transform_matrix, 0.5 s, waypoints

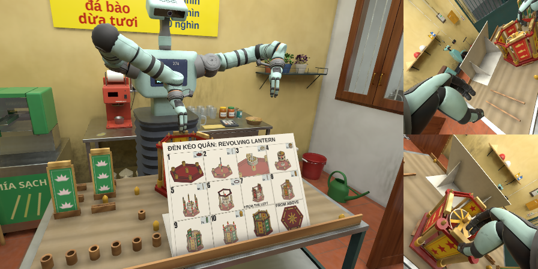R 385 -38 220, 2 -1 -100, 100 -8 2, 29, tips 13 19 105, 18 60 105, 3 60 105. L 410 367 350, 0 0 -100, -87 50 0, 29, tips 12 -19 104, 17 -60 106, 3 -60 105. Base. Camera 1237 -321 510, -87 38 -33, 39 92 3
right matrix: 0.083 0.996 0.020 0.385 0.996 -0.083 -0.015 -0.038 -0.013 0.022 -1.000 0.220; gripper: 0.029; thumb: 0.013 0.019 0.105; index: 0.018 0.060 0.105; middle: 0.003 0.060 0.105
left matrix: -0.498 -0.867 0.002 0.410 -0.867 0.498 -0.002 0.367 0.001 -0.003 -1.000 0.350; gripper: 0.029; thumb: 0.012 -0.019 0.104; index: 0.017 -0.060 0.106; middle: 0.003 -0.060 0.105
base: 0.000 0.000 0.000

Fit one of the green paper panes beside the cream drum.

right matrix: 0.075 0.997 0.014 0.387 0.997 -0.075 -0.018 -0.060 -0.017 0.015 -1.000 0.270; gripper: 0.033; thumb: 0.013 0.018 0.105; index: 0.018 0.062 0.105; middle: 0.003 0.062 0.105
left matrix: -0.498 -0.867 0.002 0.410 -0.867 0.498 -0.001 0.366 0.000 -0.003 -1.000 0.350; thumb: 0.012 -0.018 0.104
